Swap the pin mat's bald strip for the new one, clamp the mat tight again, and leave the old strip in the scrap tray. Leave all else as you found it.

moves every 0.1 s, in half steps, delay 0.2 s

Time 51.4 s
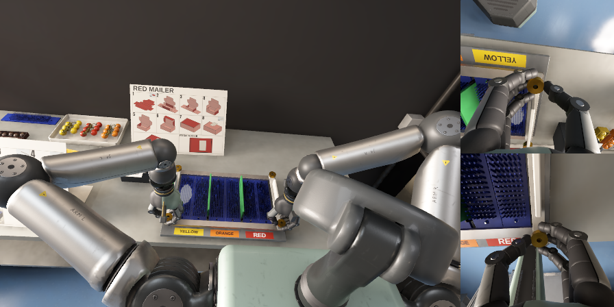C543 R562690370500600502599500515023t500483644i523510644m500523648r477507645e621571355 L465689370500600501401500485023t500518644i523492644m500478647r477490644e410599326

Rt500505498m500490497
R503498498501500502500r500502501
Rm500488496
Rt500506498
R502498499t500505499m500491498r500499500 Lt500493497m500510497
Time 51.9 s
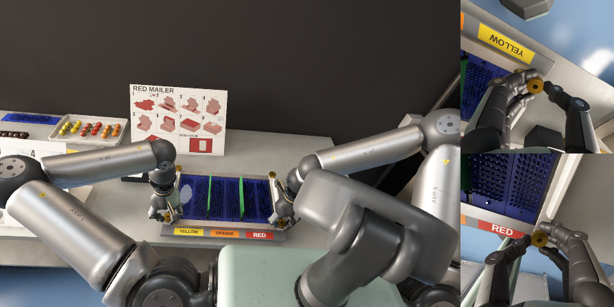C543 R562690370500600501591499542023t500482645i523512645m500523648r477508645e620569354 L465689370500600502409501458023t500518644i523492644m500477647r477490644e409599325

R502498499500502500500t500502500m500497500r500499500 L504498500t500497499m500503499
R503496498500504500500t500500499m500501500r500500499 L504498500500504500500t500501500m500499500
R504496500500508500500t500499500i500501500r500501500 L504496500500508500500i500499500r500499500
R504494500500516500500i500502500m500501500r500502500 L504494500500516500500i500498500m500499500r500498500
R506492499501536502500t500499500i500502500m500502500r500502500 L507492500501536502500t500500499m500499500r500498500
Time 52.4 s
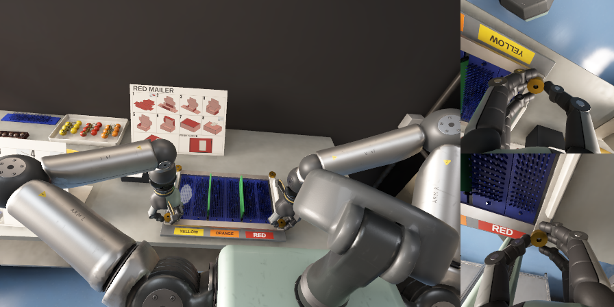C543 R562690370500600502592499540026t500480645i523512645m500524648r477509645e620569354 L465689370500600502408501460026t500520645i523492644m500477647r477490644e409599325

R506492499501556502500t500498499i500504500m500504500r500504500 L507490500501556502500t500502499i500496500m500497500r500496500
R504496500501580502500t500494499i500509500m500505499r500510500e508508505 L506494499498580501500t500505500i500490501m500495500r500491501e505490504
R502498499501598502500t500494499i500509501m500503499r500512501 L503496498498598501500t500505500i500488502m500497500r500490502
R502500499502606503500t500494499i500507501m500500499r500510501 L502498499501608502500i500490502m500500499r500491502
R501500497502606503500t500498500i500504501m500498500r500506501e508512509 L501498497501606502500i500494501m500502499e503494501
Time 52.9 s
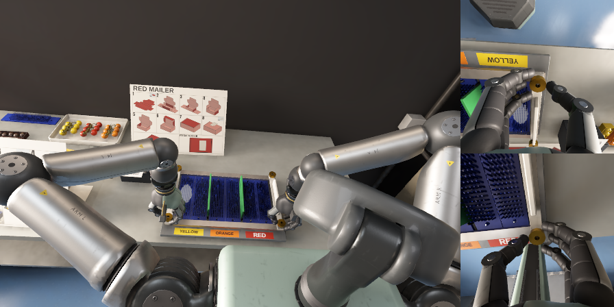C543 R563689370500600502599500488034t500475645i523518645m500527647r477515645e622571354 L466687370500600501401500512035t500525645i523485645m500473648r477483645e410598326

R502498496499606503500t500501501m500497500r500503501 L501498497498606501500t500499500i500496501m500503500
R501498497499608503500m500497500r500502501 L502498496498608501500m500502500
R501500497501606502500i500501500e505514509 L502500496500606500500r500499500e503494501
R502500499501608502500t500501500r500501500 L501498497501608502500
R501498497502606503500 L500496496501606502500
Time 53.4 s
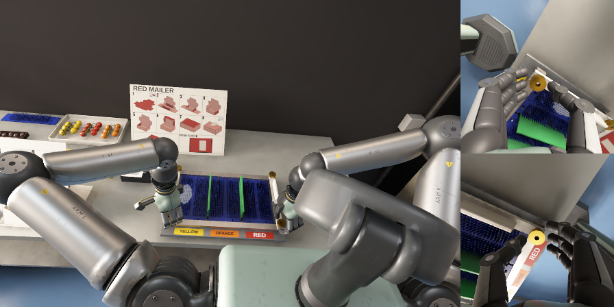C543 R563689370500600501542501409034t500473645i523523646m500525647r477524647e625575357 L466687370500600501458499591034t500526645i523476647m500475647r477477647e410597326

R502498496502606503500e506512506 L501498497499606503500e504496502
R501498497501608502500 L501498497499608503500
R502500499499606503500 L501498497500606500500e505494501
R501500497500608504500 L502498499500608500500
R501498497501606502500e504512507 L502498499500608500500
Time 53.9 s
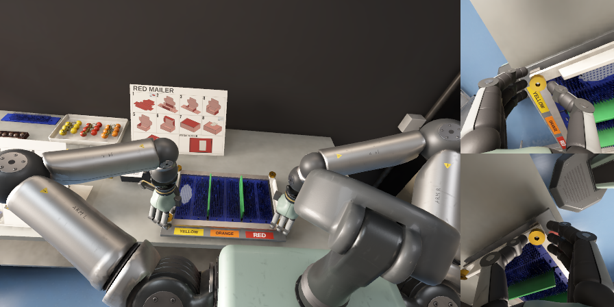C543 R562689370500600502445502417033t500474645i523524646m500525647r477524647e627578358 L466687370500600502555499583033t500526645i523476647m500475647r477476647e411596326

R502500499501608502500 L501498497499608503500
R502500499501606502500e504512507 L499498498501604502500e504492502
R502500499502606503500 L502500499500606500500
R502500499502602503500 L502500499500604500500
R502506499501578502500e504514507 L502504499498578501500
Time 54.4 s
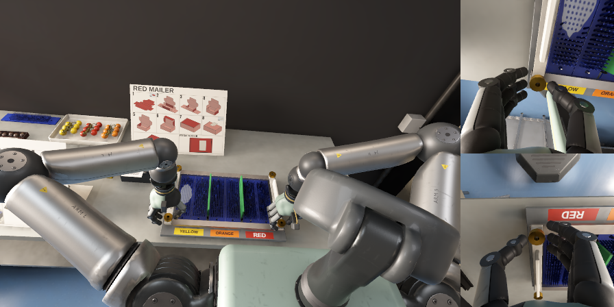C543 R562689370500600502400500503033t500474645i523524646m500525647r477524647e629582360 L466687370500600502600500497033t500526645i523476647m500475647r477476647e411594325

R502508499501548502500 L502506499501548502500
R502506496500522500500 L501504497500522500500
R502500496 L501500497500506500500
hold
R502498499500500500500
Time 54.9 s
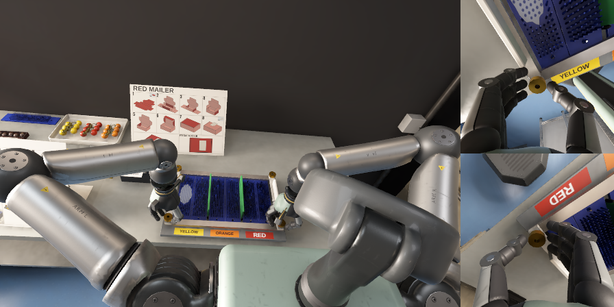C543 R562690370500600502414499552033t500474645i523524646m500525647r477524647e629585362 L466689370500600502585501448033t500526645i523476647m500475647r477476647e411595326

Rt500502500i500499500m500498500r500498500 Lt500498500i500502500m500502500r500502500
R502500496500496500500t500505500i500495500m500495500r500495500 L503498498500496500500t500495500i500505500m500506500r500505500
R502500496500492500500t500505500m500495500 L505498497500492500500t500495500i500505500e505492504
R505498497501492502500t500505500i500495500m500495500r500495500 L504498495500492500500t500495500i500506500m500506500r500505500
R505498497501490502500t500501500i500495500m500498500r500495500 L504498495500490500500t500495500i500505500m500501500r500505500
R505498497500484500500t500507497i500497499m500495498r500497499 L505498497500484500500t500486495i500507498m500509497r500506498
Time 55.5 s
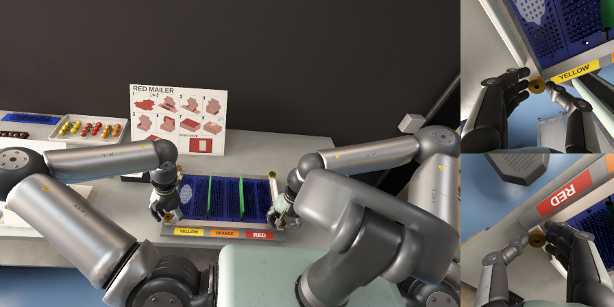C543 R562690370500600502413500549026t500477645i523520646m500521647r477520647e629585362 L466689370500600502587501451026t500522645i523480647m500479647r477480647e411594326

R505500497499476498500t500521491i500491496m500487495r500491496 L505498497500476500500t500474487i500512495m500517493r500512495
R503500498499456498500t500532483i500485494m500479492r500485494e496492498 L503498498500456500500t500471483i500514493m500522491r500514493
R502498499499436498500t500531483i500486494m500477491r500485494 L502498499500436500500t500476487i500508496m500521492r500508496
R499496498499416498500i500490496m500473490r500489496 L500496500502416499500t500478490i500504499m500524492r500504499e505500504
R496494500499402498500t500525487i500496499r500496499 L498494501502402499500t500481491r500500501
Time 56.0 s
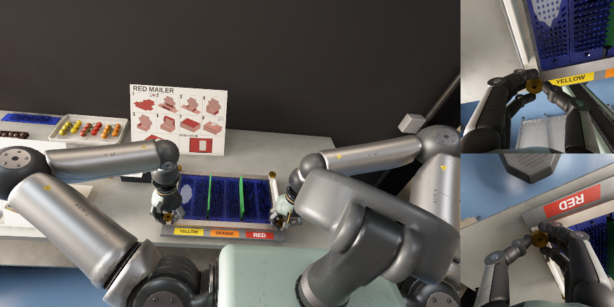C543 R564690370500600502403500523022t500485643i523508642m500524647r477508642e630584361 L467689370500600501597500477022t500515643i523494642m500476647r477494641e411594326

R495494499499398498500t500521490i500501501m500476493r500501501e490484495 L497494499502398499500t500482492i500500501
R495494499499396498500t500517492i500503502m500478493r500504502 L497494499499396498500t500484493i500499501m500524492r500499501
R495494496499396498500t500515494i500505503m500480495r500505503 L496494498499396498500t500486494i500497501m500519494r500498501e501502502
R495494496499394498500t500512495i500505503m500481495r500505503 L498494497500394500500t500487495i500497502m500517495r500497502
R495494496499394498500t500510496i500505502m500483495r500505502e485482495 L498494497500394500500t500489496i500496502m500516496r500496502
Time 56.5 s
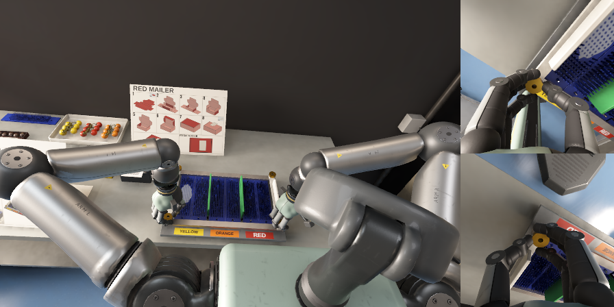C543 R564690371500600501423500436022t500485643i523504641m500525647r477503641e629581360 L467689371500600501577499563022t500516644i523495642m500476647r477495642e411595327

R497496495499396498500t500509497i500505502m500485496r500504502 L498494497500396500500t500490496m500517495r500496502
R497496495499398498500t500507497i500505501m500487496r500505501 L500494496500398500500t500491497i500497501m500514496e502500503
R500496496499398498500t500506498i500504501m500487497r500504501 L500496496500398500500t500493497i500497501m500513496r500497501
R500498496500396500500t500505498i500503501e487484494 L500498496498396501500t500494498i500496501m500512497r500497501
R500498496500396500500t500507497i500501500m500485495 L500498496498396501500t500495498
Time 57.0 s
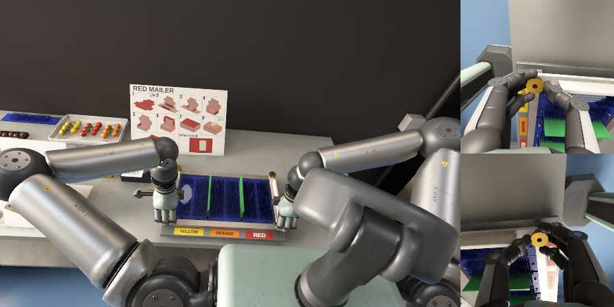C543 R562690371500600500511500401023t500483645i523511644m500523648r477510644e626577358 L466688371500600500489500599023t500517645i523491644m500477648r477490644e411596327

R500498496499398498500t500510496i500499500m500485495r500499500 L500498496501398502500t500493497m500513496
R501496497497406499500t500511496m500484495e489486493 L500498496501406502500t500490497i500501500m500514496r500501500e500500500
R501492497498440501500t500513495i500497499m500484495r500498499 L501492497500440500500t500489495i500502499m500514495
R502490499501478502500t500513495r500498499 L502488496t500487495m500515495r500502499
R501492497m500483494r500498499 Lt500488495
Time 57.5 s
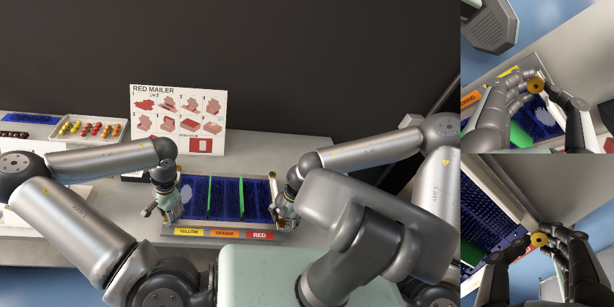C543 R562689371500600499586499448023t500482645i523511645m500522648r477511645e623573356 L465688371500600500414500552023t500518645i523488645m500478648r477488645e410597327

Rt500512496i500499500r500499500 L502496499500500500500t500488496i500502500m500516495r500502499
Lm500517495
Rt500510496
R502496499t500508497i500501500m500486495r500501500 L503494498
R503488498t500507498i500502501m500486496r500502501 L503478498t500490496i500499500m500514495r500499500
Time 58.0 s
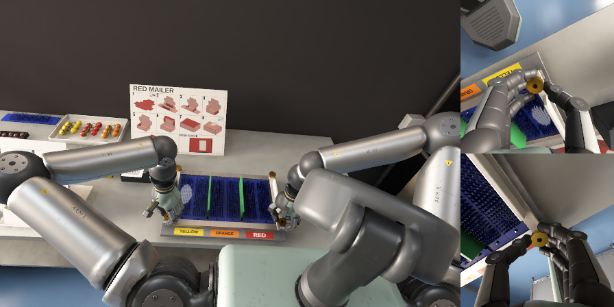C543 R562688370500600500588500452022t500483644i523509644m500523648r477509644e623572355 L465687371500600500412500548022t500517644i523491644m500478648r477490644e410597326

R503476498t500506498m500487496 L503462498t500492498m500514496r500499501
R501468497500504500500i500502501m500484495 L506450499500502500500t500493498i500498501m500513496r500498501e509474495
R497464502500508500500m500485495 L513446502500508500500t500494498e519454496
R493472511500520500500t500506498m500487496r500501500 L531462509500520500500t500494498i500498501r500498501e530454515
R488486519500536500500i500501500m500487496 L554484517500534500500t500495498m500512496e541464541
